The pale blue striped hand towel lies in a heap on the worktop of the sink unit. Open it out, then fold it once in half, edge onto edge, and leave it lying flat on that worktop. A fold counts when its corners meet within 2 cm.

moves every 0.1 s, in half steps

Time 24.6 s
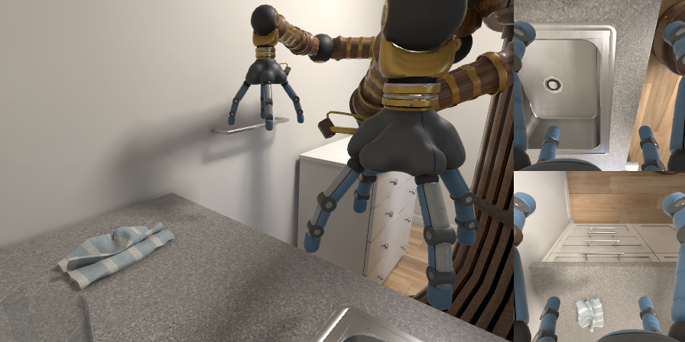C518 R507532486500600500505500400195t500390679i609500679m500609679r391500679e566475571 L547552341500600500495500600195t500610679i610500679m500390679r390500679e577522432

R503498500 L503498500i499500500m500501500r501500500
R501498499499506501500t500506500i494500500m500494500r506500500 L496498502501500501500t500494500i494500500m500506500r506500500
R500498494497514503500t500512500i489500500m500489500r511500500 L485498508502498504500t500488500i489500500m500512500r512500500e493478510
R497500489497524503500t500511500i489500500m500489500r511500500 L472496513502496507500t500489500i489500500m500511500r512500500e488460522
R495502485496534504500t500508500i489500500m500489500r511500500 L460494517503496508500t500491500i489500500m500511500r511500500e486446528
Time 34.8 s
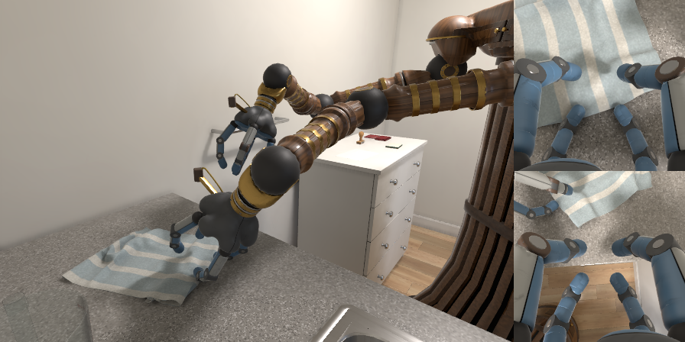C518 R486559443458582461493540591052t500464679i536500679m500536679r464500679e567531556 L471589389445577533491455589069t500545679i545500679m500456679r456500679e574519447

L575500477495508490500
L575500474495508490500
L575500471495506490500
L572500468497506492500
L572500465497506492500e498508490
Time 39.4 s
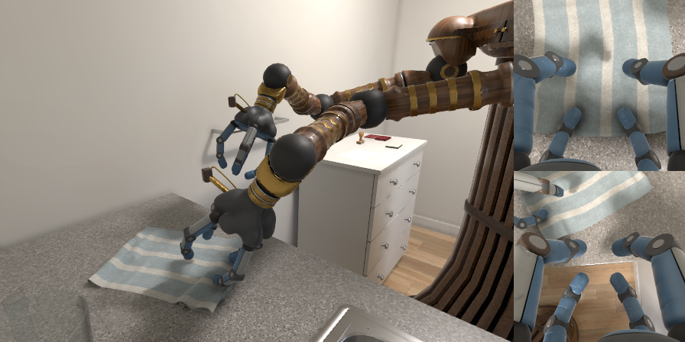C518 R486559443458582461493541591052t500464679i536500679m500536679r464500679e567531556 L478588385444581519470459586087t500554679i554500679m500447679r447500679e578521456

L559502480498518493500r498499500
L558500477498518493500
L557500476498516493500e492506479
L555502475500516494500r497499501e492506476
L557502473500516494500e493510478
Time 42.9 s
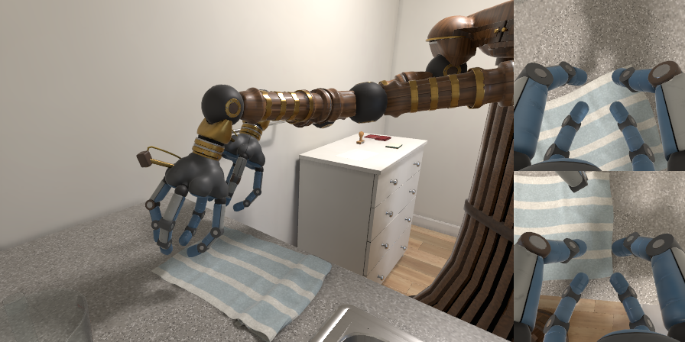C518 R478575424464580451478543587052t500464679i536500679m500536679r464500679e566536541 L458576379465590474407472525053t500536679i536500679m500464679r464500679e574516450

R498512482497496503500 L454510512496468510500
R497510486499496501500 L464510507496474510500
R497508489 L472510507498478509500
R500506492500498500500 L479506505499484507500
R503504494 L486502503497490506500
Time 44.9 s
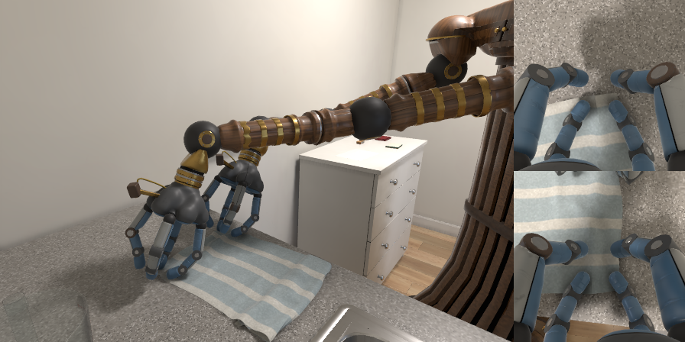C518 R477591421464579450475544586047t500466679i534500678m501533678r467500678e568543537 L447591380466587463406465505046t500534678i533500678m501468678r468501677e572525437

Rt500504499i496500499m499496499r504500499 L507500504t500496499i494500498m499505499r504499499
R506502503t500502500i499500500m499501501r500501501 L507500504t500496500i496500500m499502501r502499501
Rt500504500i496500500m499498501r503501501 L506502503t500496501i497500501r501499502
R503502503t500503501i497500501m499499502r502501501 L506500503t500497501i498500502m500501502r501500502
R503502503t500504501m499498502r503501501 L506502503t500496500i496500500m499502501r502499501
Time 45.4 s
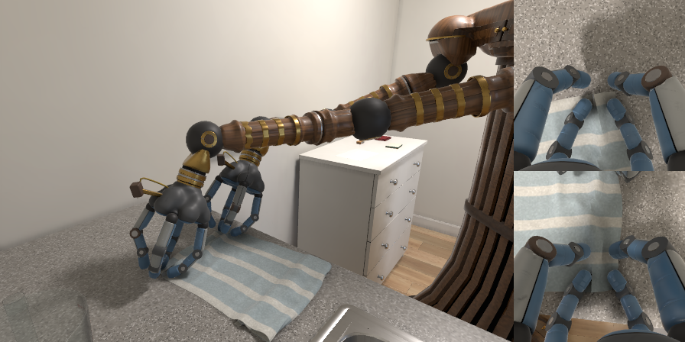C518 R478591422464579450475544586038t500471679i530500679m501529678r471499678e569544538 L448592381466586463407465505036t500528679i529500679m501472678r472501678e573526439

R504502504t500505500i496500500m499497501r504501500 L506502503t500495500i495500500m499503501r503499501
R504504501t500506500i495500500m499496501r504501501 L506502503t500495500i494500500m499504501r503499501
R504504501t500506499i495500500m499496500r504501500 L509502502t500495500i495500500m499503501r503499501
R503502503t500505500i495500500m499496501r504501501 L509504502t500495500i495500500m499504501r504499501
R504502504t500504500i495500500m499496500r504501500 L506504503t500496500i495500500m499504501r504499501e495496490
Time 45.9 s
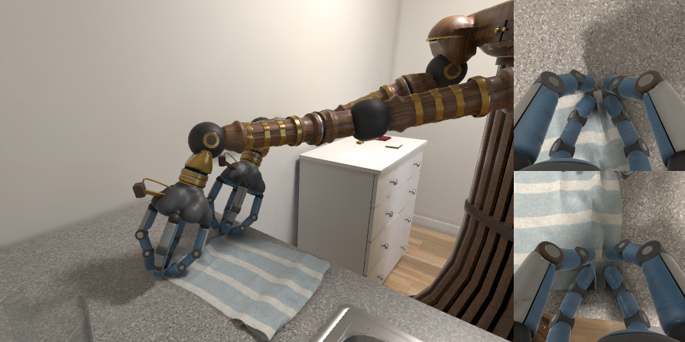C518 R478592422464579450475544586022t500479679i524500679m501522679r478499679e569545539 L449592382466586463407465505021t500520679i521500679m501480678r480501678e573526441

R504502504t500505500i495500500m499496500r504501500 L506502503t500497499i495500498m499503499r503499499
R503504503i495500500m499496500r504501500 L506502503t500493497i489500495m499508496r508499496
R503502503i494500500m499497501r503501501 L506502503t500499500i499500500m499500501r500499501
R504498501t500503499i495500498m499497499r503501499 L504498501t500497498i496500498m499504498r504499498
R503496500t500500501i498500500m499500501r500501501 L504494501t500494497i491500496m499509496r509499496
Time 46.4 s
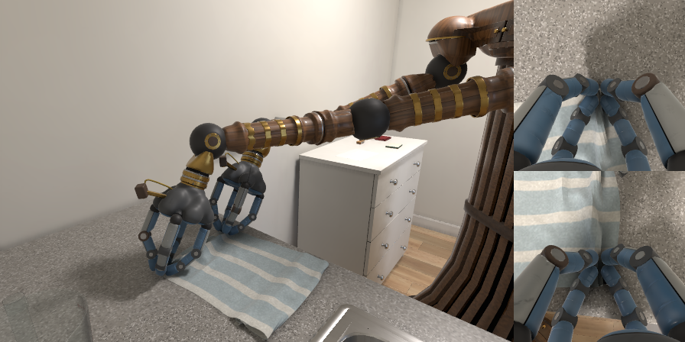C518 R479593423464579450475544586011t500485678i516500678m501515678r484500678e569546540 L450593383466587463406465505009t500515677i514500676m500486676r486500676e574526442

Rt500500501i499500500r500501500 L503494500t500502501i502500501m499498501r497500501
Rr500500501 Lt500499500i498500499m499503499r502499499
Rm499500500 Lt500495497i492500495m499509495r509499495
Rt500500499 Lt500491495i487500492m500514492r514499492
Li489500494
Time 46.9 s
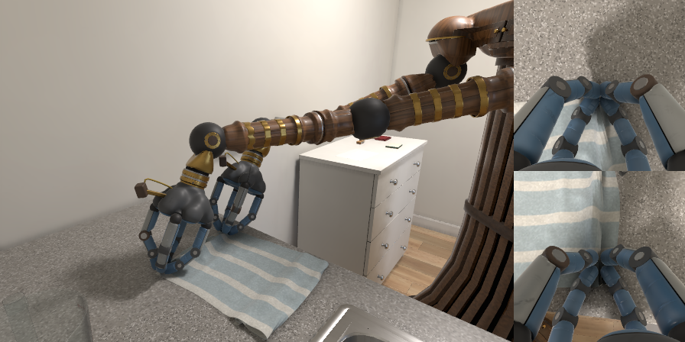C518 R479592423464579450475544586012t500484679i516500679m500516679r484500679e569545540 L450593383466587463406465505004t500512675i510501674m501488676r488502675e574526442

Lt500504503i505499503m499497502r497499502
Rt500502500i498500500m500498500r503500500 Lt500500501i499499500m499503498r503498499
R504500501t500504500i495500500m500495500r505500500 L506498503t500495497i493499496m499510495r509499495
R506500503t500504500i495500500r506500500 L507500504t500494497i492500496m499510495r509499495
Rt500505500i494500500m500495500r506500500 Lt500500502i502500503m499499502r496499502
Rt500505500i494500499m500494499r507500499 Lt500500503i502500504m499495503r495498503
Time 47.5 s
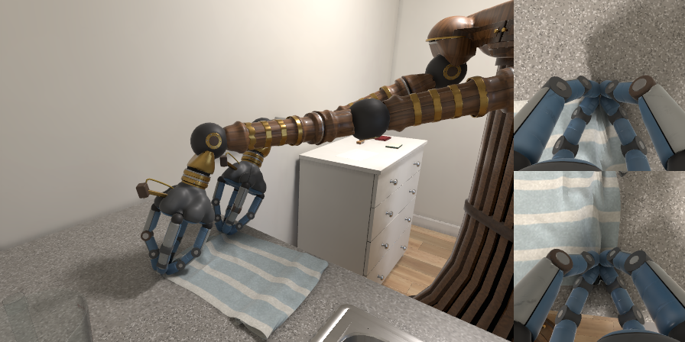C518 R479593423464579450475544586005t500488680i512500680m500512680r488500681e570546540 L450593383466586463406465505007t500513678i512500677m501487678r486501677e574526443

Rt500506500i492500500m500494500r509500501 L503496500t500498502i500499503
Rt500507499i491500500m500492501r509500499 Lt500495500i497500501
Rt500510499i489500499m500490500r509500498 Lt500494500i495500500r498500501
R503502500t500511497i490500496m500490496r509501496 Lt500493499i494501499
Rt500513493i483501492m499485493r515501493 L503498500t500492499i492501501
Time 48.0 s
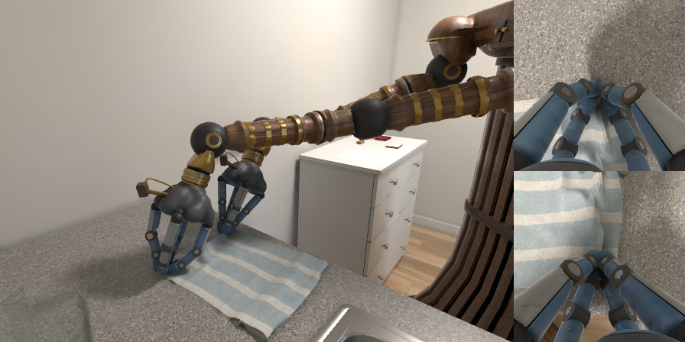C518 R479592423464579449475544586002t500488684i511499684m501510683r490499684e570546540 L450592383466586463406465505005t500509681i511498681m500484679r484500678e574526443

Rt500515491i480501491m499482492r519501491 Lt500492499i491501500
Li490502497m500502499r502500499
R503498500 Lt500491494i487502492m500508496r507500497
Lt500488492i482503490m500512494r512500495
Lt500487491i481503489m500513493r512500494
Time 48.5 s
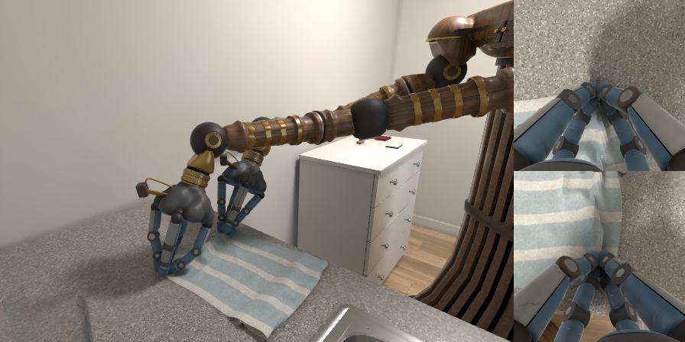C518 R479592423464579450475544586001t500489683i510499684m501510684r491500683e570546540 L450593383466587463406465505002t500507681i509497683m500486678r487500678e574526443

Lt500488493m500512494
hold
Li482503491m500511495r509500496
L504496498t500489494i483503491m500510495r508500496
R501498499 L504492498
R501488499 L506484500501500501500
R503476500 L504474501t500489494i484503491
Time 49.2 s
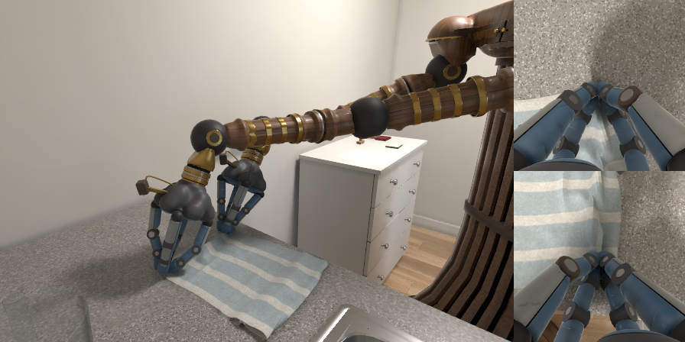C518 R479591423464579450475544586002t500489683i510499684m501510684r491500683e569545540 L450591383465587464407464504002t500507681i509497683m500486678r487500678e574526444

R503458500 L503458500m500509495
R501440501 L504440498i484503492r507500496
R503436500e486466498 L504438498
R503444500e487468496 L503444500
R503462500t500505496i495501496m499495496r504500496e491478495 L503460500
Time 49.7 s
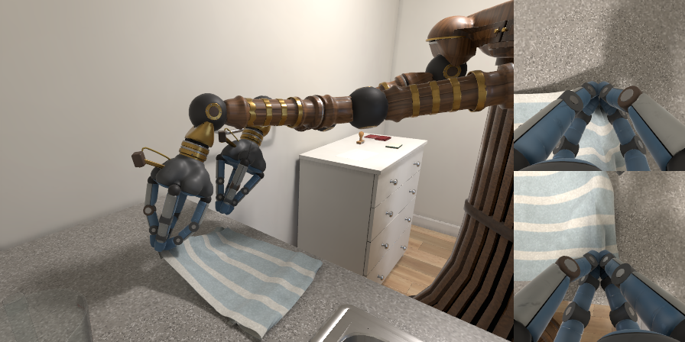C518 R479576424464579450475544586002t500489683i510499684m501510684r491500684e567539541 L450576383465586464407464505002t500507681i509497683m500486678r486500678e573519446

R504484498i496500495m500496495r503499495
Rt500505496r503499495
Rt500506496i494500495m501494495r506499495
Rt500507496i492500495m501492495r508499495
Rt500507496i490500495m500491495r509499495 L504496498
Ri490500495
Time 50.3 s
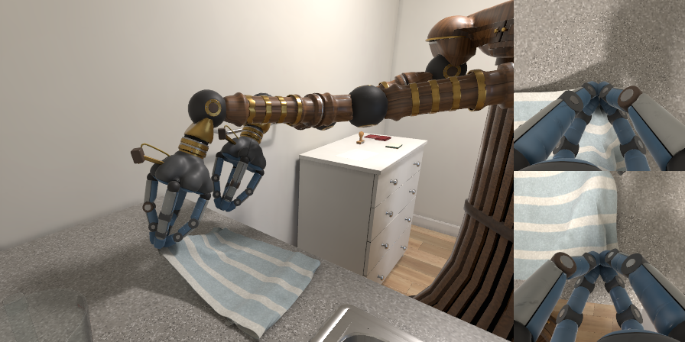C518 R479576423464579450475544586002t500489680i511500681m501511681r489500681e566538541 L450576383465587464407465505002t500507681i509497683m500486678r486500678e573518446

Rm500491495
Ri491500495r508500495
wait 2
R500500497t500504498i494500496m500494496r506500497
R498500496t500492499i506500498m500506498r493500499
R496502496t500479500i523500500m499521499r478500500
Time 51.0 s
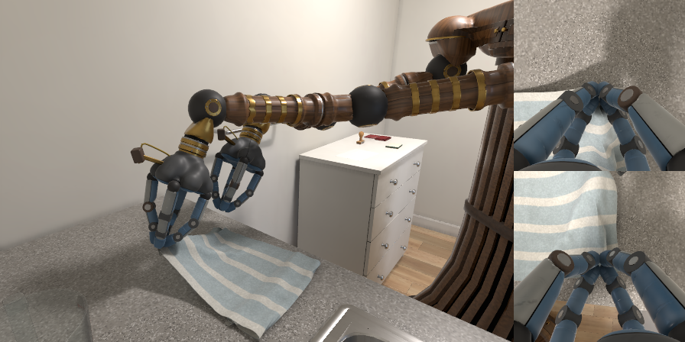C518 R479576423465579450475544586008t500486679i514500680m500514679r486501679e566538541 L450575383465587464407464505002t500507681i509497683m500486678r486500678e573518446

R494504497t500479498i529500501m499526499r473500499
R493506493t500481499i521500500m500521500r479500500
R491506492i509500499
R491506492m500503500r497500500
R492506490t500499500i500500499
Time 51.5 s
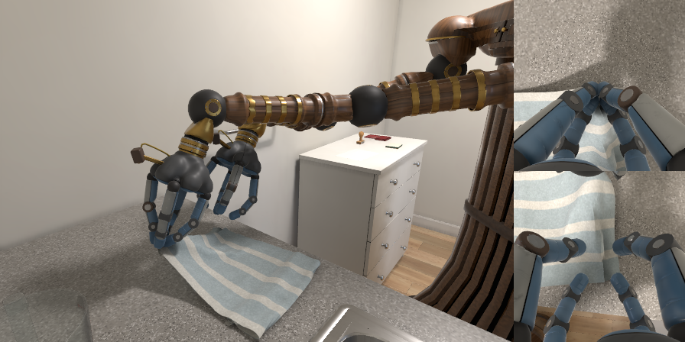C518 R476578421465579450475544586055t500462678i537500679m500537679r463501679e566537537 L450575383465587464407464505002t500507681i509497683m500486678r486500678e573518446

R490508491
R491506492
R493506493t500501501i499500500m500499500r501499500
R493504493
R494504495t500501500
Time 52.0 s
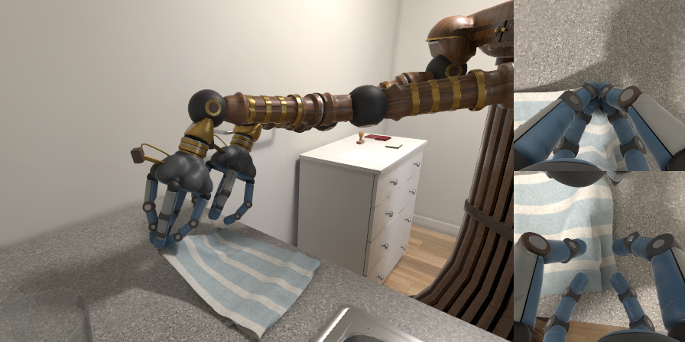C518 R473580419465579450475544586054t500463679i536500679m500537679r463500679e566537533 L450575383465587464407464505002t500507681i509497683m500486678r486500678e573518446

R498502496
R500502497
R499502499
hold
hold
hold
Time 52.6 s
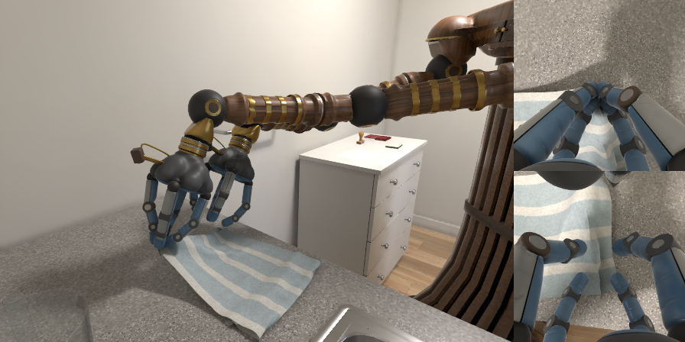C518 R471581418465579450475544586053t500464679i536500679m500536679r463500679e565537532 L450576383465587464407464505002t500507681i509497683m500486678r486500678e573518446

R507514504
R509532508
R507536507e506516500
R504530504
R501522501
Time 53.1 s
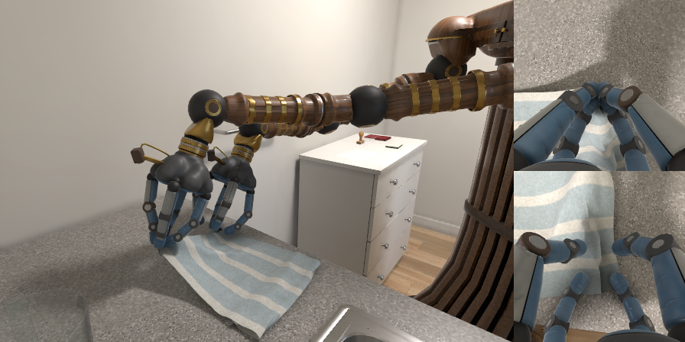C518 R472588419464579450475544586053t500464679i536500679m500536679r464500679e567541533 L450576383465587464407465505002t500507681i509497683m500486678r486500678e573519446

R503514500
R503504500
Rt500502500i498500500m500498500r502500500
R503500503t500503499i495500498m500496498r505500498
R504502501t500502500i498500500m500499500r502501500
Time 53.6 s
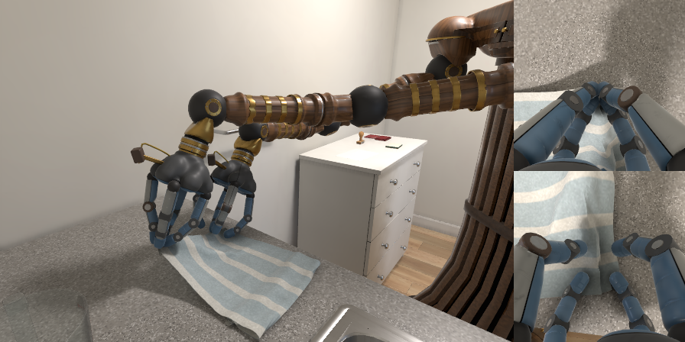C518 R472591419464579450475544586049t500465679i534500679m500534678r466499679e567542533 L450575383465587464407464505002t500507681i509497683m500486678r486500678e573519446

R506502503t500501500i499500500m500499500r502501500
Rt500504499i494500498m499495499r506500498
R504500504t500504500i496500500m499498501r503500500
R504502504t500504501i497500501m499498502r503500501
Rt500503501i498500502m500498502r502500502
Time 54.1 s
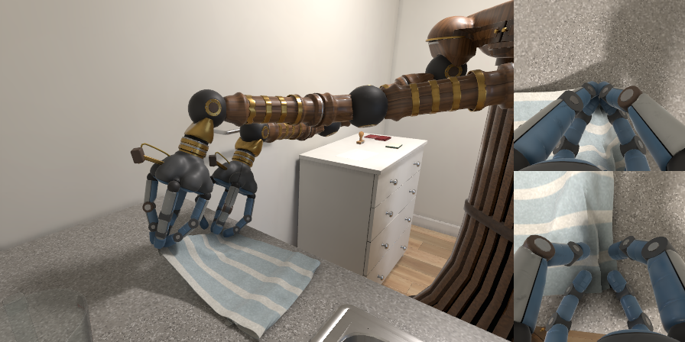C518 R473591420464579450475544586039t500470679i530500678m501529678r471500678e568543534 L450575383465587464407464505002t500507681i509497683m500486678r487501678e573519446

R504502501t500504501i496500501m499497501r503500501
R504502501t500505500i495500500m499496500r505500500
R506502503t500503498i495500497m499496498r504501498
R506502503t500507496i489500495m499490496r510501495
R506502503t500505500i496500500m499497501r504501500
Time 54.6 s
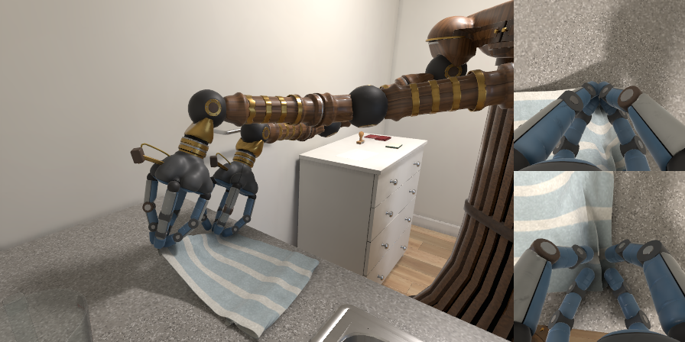C518 R474592421464579450475544586025t500477677i522500677m500522677r478500677e568543535 L450576383465587464407465505002t500507681i509497683m500486678r487501678e573519446

Rt500501502i499500502m500499502r501500502
R504500501t500501502i500500503m500500503r500500503
R504502504t500504501i497500501m500497501r503500501
Rt500505500i495500500r504500501
R504500501t500503498i495500497m499496498r504500498
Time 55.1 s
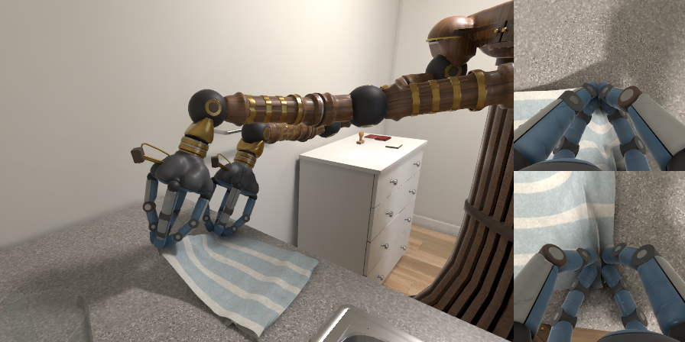C518 R474593421464579450475544586015t500482679i518500679m501517679r483499679e568544535 L450575383465587464407464505001t500507681i509497683m500486678r487501678e573519446

R503496500t500502500i498500500m499499500r501501500
L503498500
Ri500500501
hold
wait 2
R503500503t500504499i497500500m500498500r503500500
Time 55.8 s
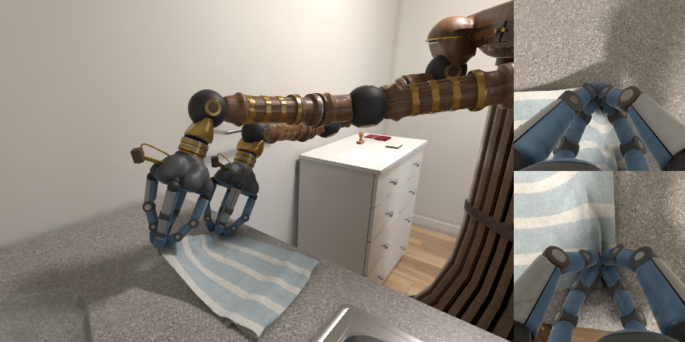C518 R474592421464579450475544586012t500484679i516500679m500516679r484500679e568544535 L450576383465587464407464505001t500507681i509497683m500486678r487501678e573519446

R504500504t500506499i495500500m500496500r505500500
Rt500505500i495500500m500495500r505500500
Rt500504500i494500500m500495500r505500500
Rt500505499i494500499m500494499r506500499
Rt500507499i492500500m499493499r507500499
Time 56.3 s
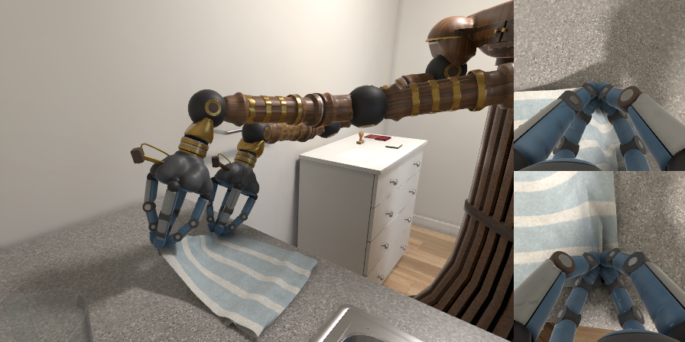C518 R474592422464579450475544586004t500489680i512500681m501513681r487499681e569544536 L450575383465587464407464505001t500507681i509497683m500486678r487501678e573519446

R503498500t500507499i490500500m499491500r509501500
R503498500t500509499i489500498m499490499r510501499
Rm499489497r511501497
R503500500t500511494i485500493m499486494r515501494
R503500500t500514492i482500491m499481491r519501491
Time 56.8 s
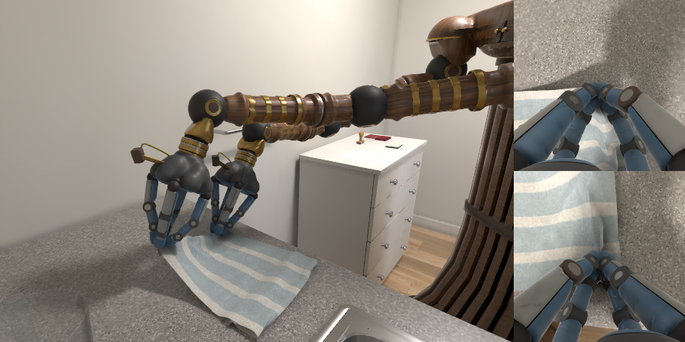C518 R474592422464579450475544586003t500489683i510500684m501512684r489499684e568544536 L450576383465587464407464505001t500507681i509497683m500486678r487501678e573519446

R503496500i482500491r519501491
R503484500r519501491
R503470500e491480498
R503450500i483500492
R503438500
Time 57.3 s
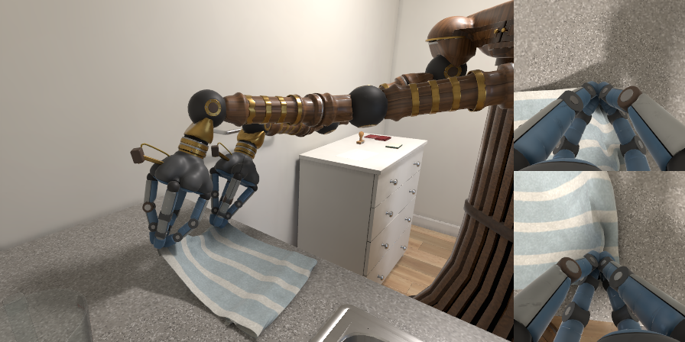C518 R474584422464579450475544586003t500490683i509500683m501512684r489499684e567541537 L450576383465587464407464505001t500507681i509497683m500486678r487501678e573519446

R503440500
R503450500
R503468500
hold
hold
hold
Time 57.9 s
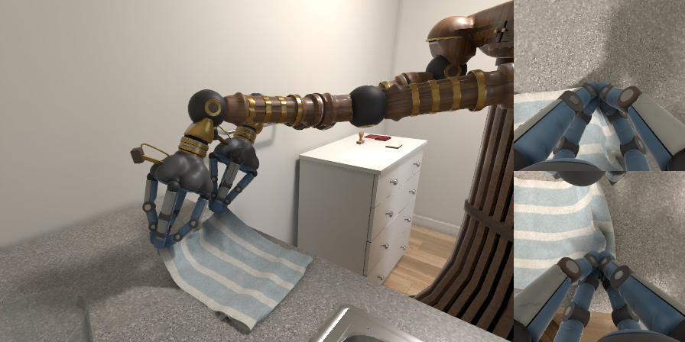C518 R475576422464579450475544586003t500490683i509500683m501512684r489499684e566537537 L450576383465587464407465505001t500507681i509497683m500486678r487501678e573519446

hold
hold
hold
hold
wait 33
R501484501e496486496 L503484500
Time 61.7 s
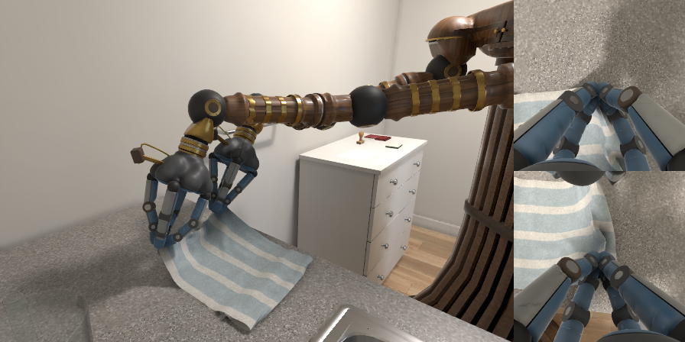C518 R475576422464579450475544586003t500490683i509500683m501512684r489499684e566537537 L450576383465587464407464505001t500507681i509497683m500486678r487501678e573519446

R501468501500500503500i483500492m499481491r517501492e491480495 L501468501t500491495i485503492m500508496
R501450501t500513493i484500492m499482491e491476495 L503450503499500501500i486503493r506499497
R501438501499500501500i485500493m499483492e490472493 L502438504m500507497r505499497
R500420503496502502500t500512494r516501493e490466499 L497420506499502501500i487503493
R500408506496502504500e489460503 L495408506497502503500t500492496
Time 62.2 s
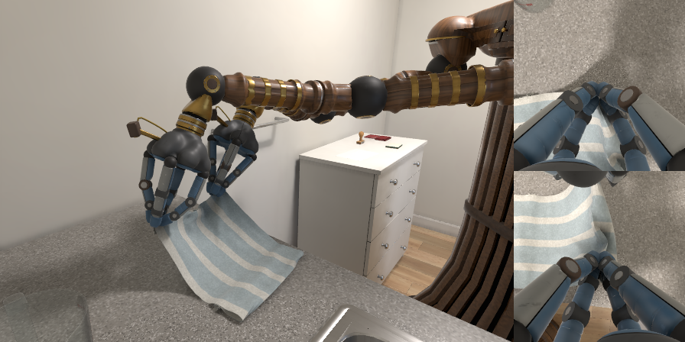C518 R474562422463577449475545586003t500490683i509500683m501513685r489499684e564530539 L449561384464586463407464505001t500507680i510496683m499486679r486500678e573512447

R499402507496502504500e489456503 L495404509497502503500m501506497
R497404506494502503500e490460499 L493404510497502503500
R496406507493502505500e492464500 L491402510496502504500
R495406509493504507500i486500493m499483492e493466502 L489404512496504504500
R495404512493504507500r515501493e494466503 L488404513496504504500r505500498
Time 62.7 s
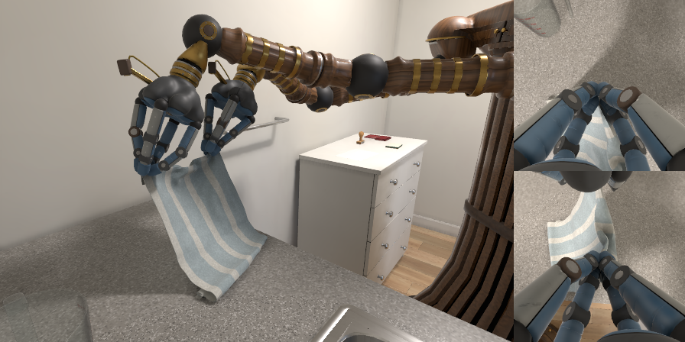C518 R472535424458573446475548584004t500490683i510500683m501513685r490500684e561519541 L446535387460583462408461509001t500507681i510496683m499486679r486500678e572498447

R496406513492504506500e494466503 L488404513495504506500
R495406512490504508500e498468509 L485406516495504506500
R495408512489504509500t500512494e498470509 L484408518495504506500i487504494
R495416512489504509500 L485416516495504509500
R495426512490504508500 L487426515495504509500
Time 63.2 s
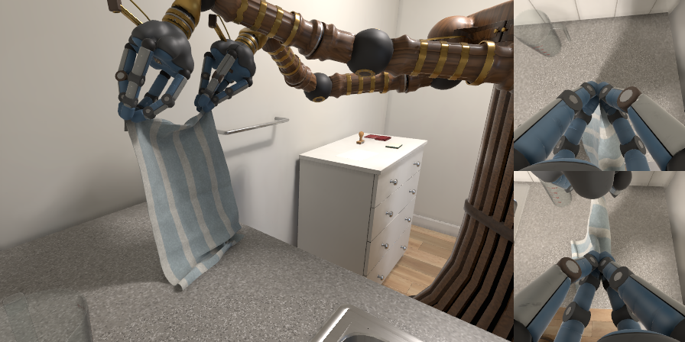C518 R470510428451564442475554580004t500490683i509501683m501513685r490500684e560510545 L441510391455579459411456514001t500507681i510497683m499486679r486501678e571485442

R493436510492504506500 L488436516495506506500
R495442509492502506500e499484501 L489442512496504504500
R496452507493502507500e499488501 L491452510497504506500
R499462507495502506500e500492503 L495462509497504506500
R500472506494502503500 L499470507
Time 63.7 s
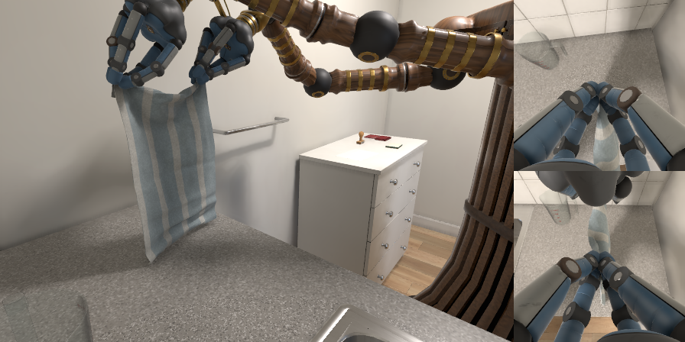C518 R468496430446558439474558577004t500490683i509501683m501513685r490500684e560506547 L436496395450575457414453519001t500507681i510497683m499486679r486501678e571477437

R500478506 L502478504497502503500
R501490501499500501500 L503490500
L504498501
hold
hold
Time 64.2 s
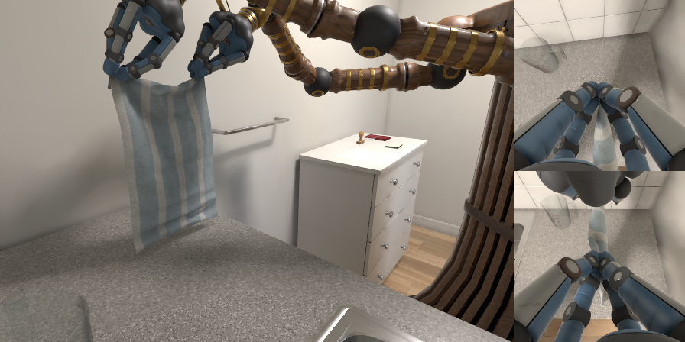C518 R467493431445556438473559577004t500490683i509501683m501513685r490500684e560506547 L435493396449574457414453521001t500507681i510497683m499486679r486501678e571475436

hold
hold
L508500500
L510500498
hold
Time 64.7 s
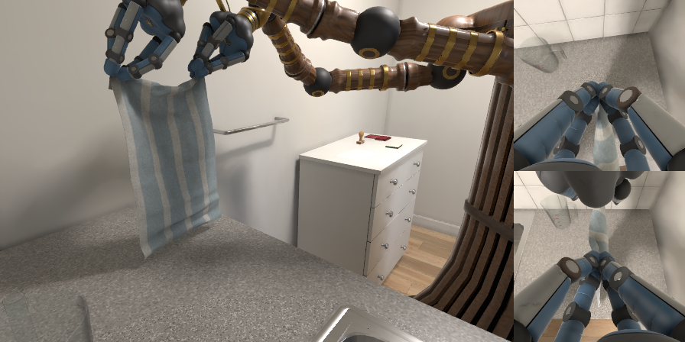C518 R467493431445556438473559576004t500490683i509501683m501513685r490500684e560506547 L436493396448574457414453521001t500507681i510497683m499486679r486501678e571476437

hold
hold
hold
hold
hold
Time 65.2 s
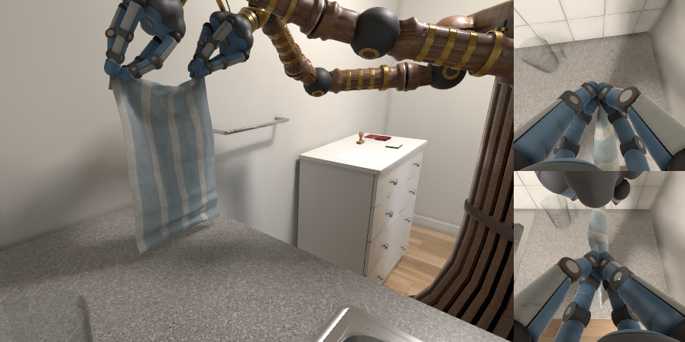C518 R467493431445556438473559576004t500490683i509501683m501513685r490500684e560506547 L436493396449574457414453521001t500506681i510497683m499486679r486501678e571476437

hold
hold
hold
hold
hold
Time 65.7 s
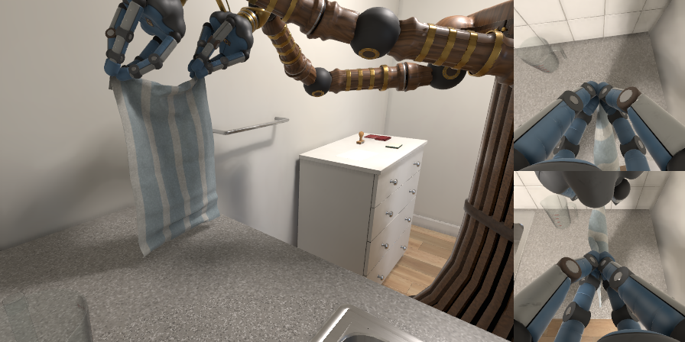C518 R467493431445556438473559576004t500490683i509501683m501513685r490500684e560506547 L436493396449574457414453521001t500506681i510497683m499486679r486501678e571476437

hold
hold
hold
hold
hold
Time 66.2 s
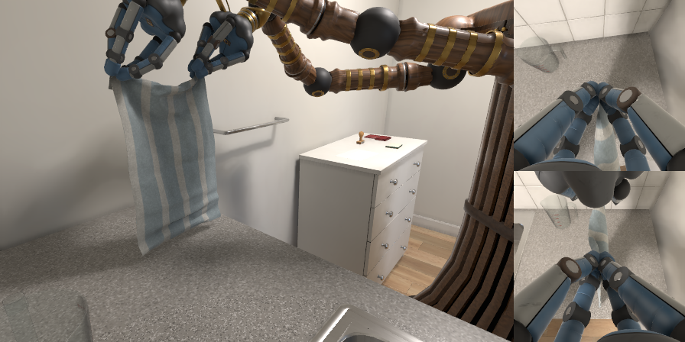C518 R467493431445556438473559576004t500490683i509501683m501513685r490500684e560506547 L436493396449574457414453521001t500506680i510497683m499486679r486501678e571476437

hold
hold
hold
hold
hold
